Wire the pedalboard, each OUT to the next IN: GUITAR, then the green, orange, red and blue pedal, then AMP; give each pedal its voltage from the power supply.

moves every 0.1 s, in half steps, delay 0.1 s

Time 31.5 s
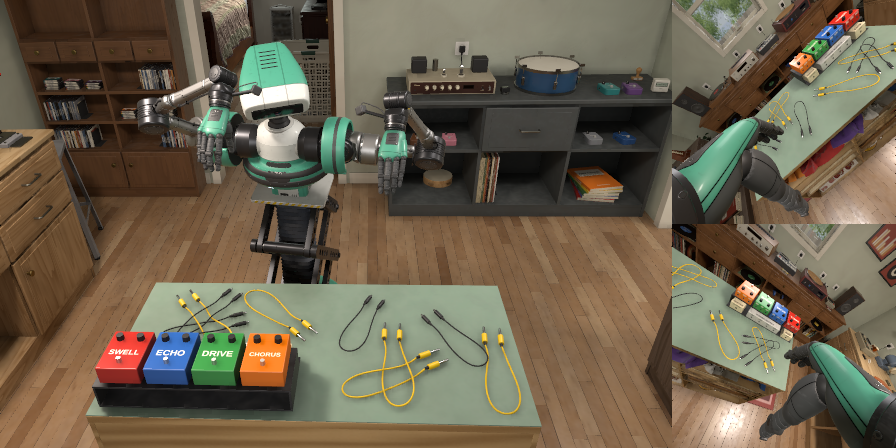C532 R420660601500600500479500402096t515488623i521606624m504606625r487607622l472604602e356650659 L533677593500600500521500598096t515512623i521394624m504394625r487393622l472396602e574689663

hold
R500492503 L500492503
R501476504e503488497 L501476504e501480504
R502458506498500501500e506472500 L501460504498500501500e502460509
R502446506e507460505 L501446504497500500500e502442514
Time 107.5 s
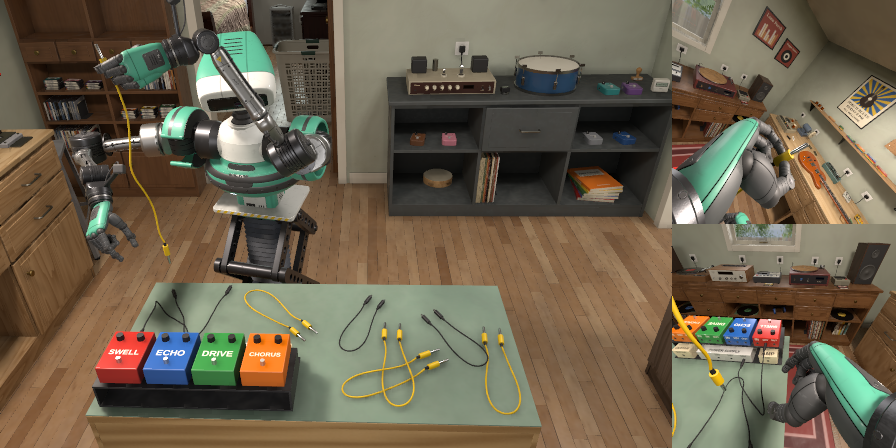C532 R362696542555582484472500404032t515514624i515578626m506544574r490540567l479539560e303671648 L378578537407526526527500596002t517466605i518442607m506455563r490458556l478458551e471640561

hold
hold
hold
hold
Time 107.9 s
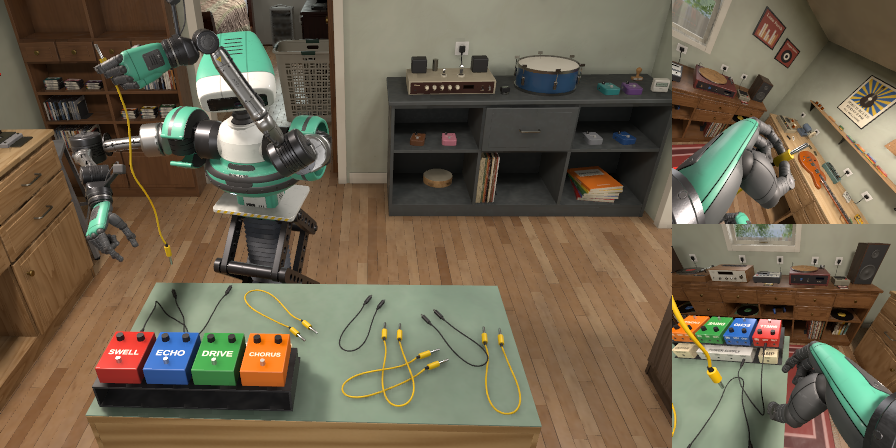C532 R362696542555582484472500404032t515514624i515579626m506544574r490540567l479539560e303671648 L378578537407526526527500596002t517466605i518442607m506455563r490458556l478458551e471640561

hold
hold
hold
hold
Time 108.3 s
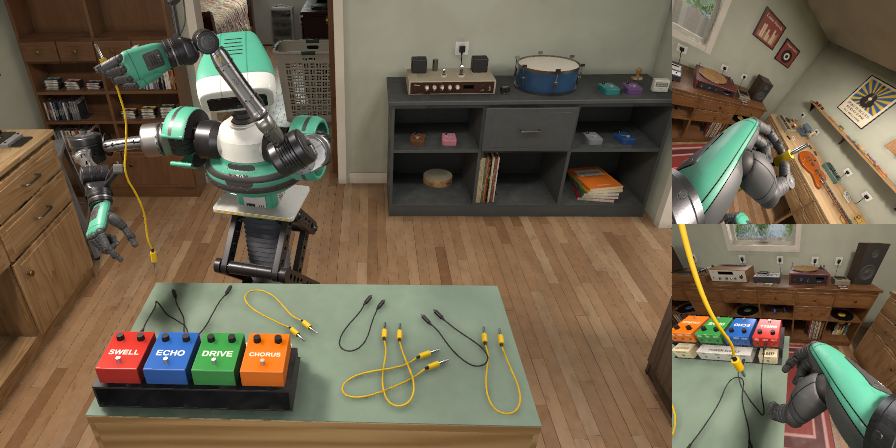C532 R362696542555582484472500404032t515514624i515579626m506544574r490540567l479539560e303671648 L378578537407526526527500596002t517466605i518442607m506455563r490458556l478458551e471640561

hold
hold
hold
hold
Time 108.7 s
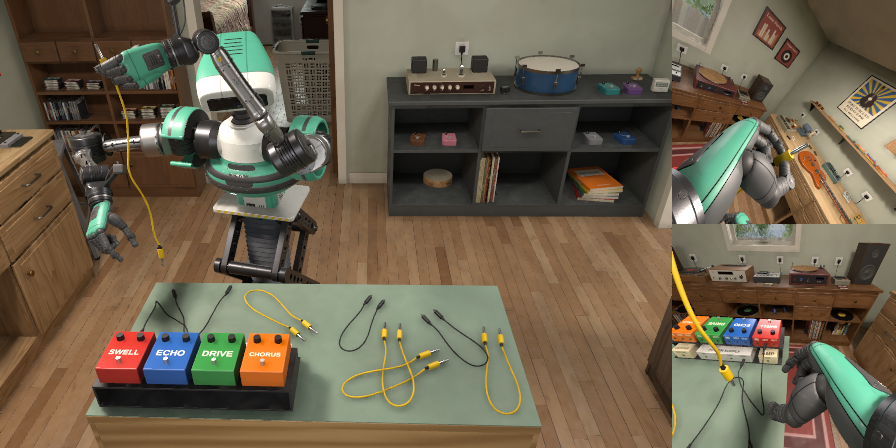C532 R362696542555582484472500404032t515514624i515579626m506544574r490540567l479539560e303671648 L378578537407526526527500596002t517466605i518442607m506455563r490458556l478458551e471640561

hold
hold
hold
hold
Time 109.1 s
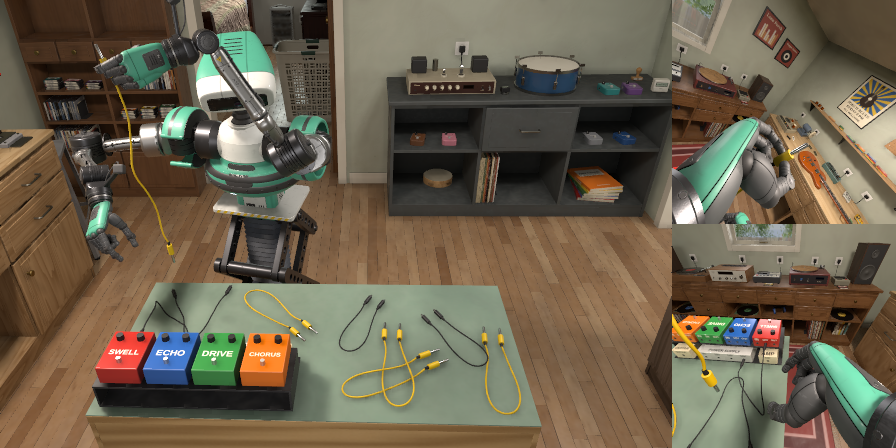C532 R362696542555582484472500404032t515514624i515579626m506544574r490540567l479539560e303671648 L378578537407526526527500596002t517466605i518442607m506455563r490458556l478458551e471640561

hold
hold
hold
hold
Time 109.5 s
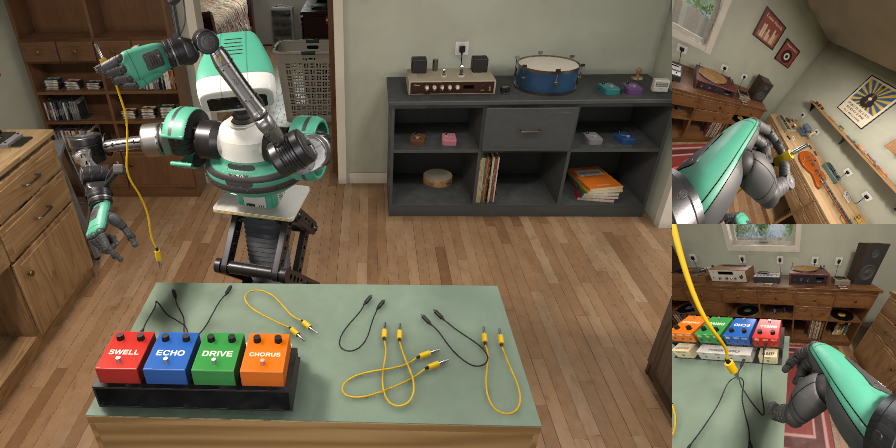C532 R362696542555582484472500404032t515514624i515579626m506544574r490540567l479539560e303671648 L378578537407526526527500596002t517466605i518442607m506455563r490458556l478458551e471640561

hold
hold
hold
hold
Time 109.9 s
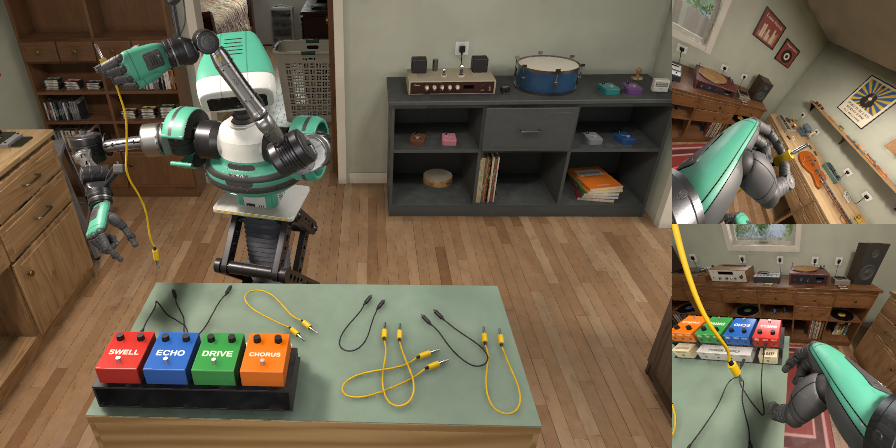C532 R362696542555582484472500404032t515514624i515579626m506544574r490540567l479539560e303671648 L378578537407526526527500596002t517466605i518442607m506455563r490458556l478458551e471640561

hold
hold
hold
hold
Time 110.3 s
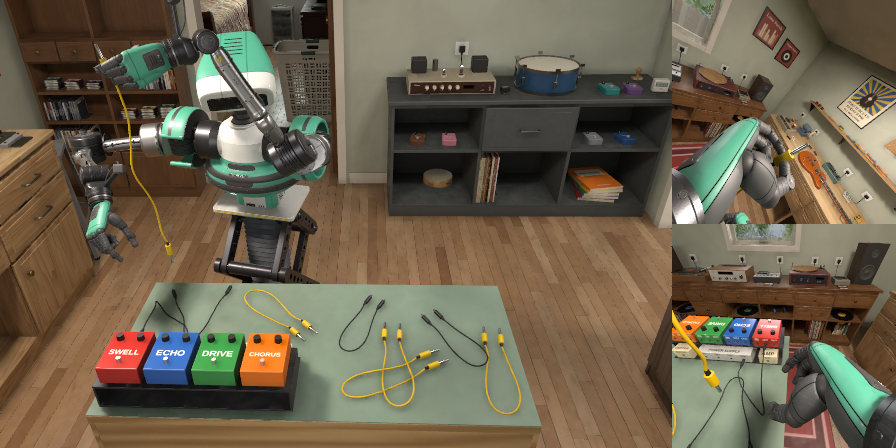C532 R362696542555582484472500404032t515514624i515579626m506544574r490540567l479539560e303671648 L378578537407526526527500596002t517466605i518442607m506455563r490458556l478458551e471640561

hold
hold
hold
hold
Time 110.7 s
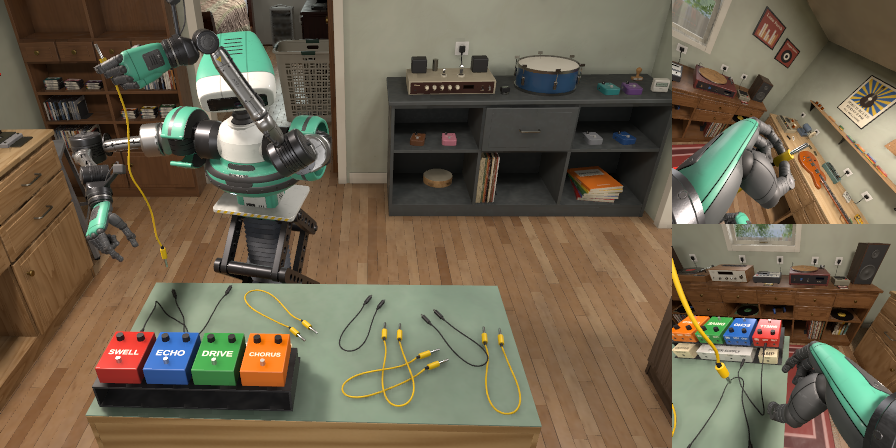C532 R362696542555582484472500404032t515514624i515579626m506544574r490540567l479539560e303671648 L378578537407526526527500596002t517466605i518442607m506455563r490458556l478458551e471640561

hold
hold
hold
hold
